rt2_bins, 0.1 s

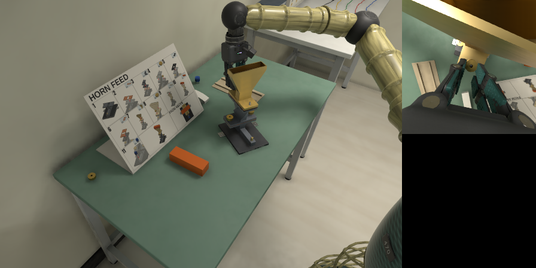R 612 -529 187, -10 14 -98, 79 61 0, 23. Base. Camera 597 354 781, 11 -70 -70, -99 -17 1

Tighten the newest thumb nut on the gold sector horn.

0 127 128 128 128 128 124 225 128 128 128
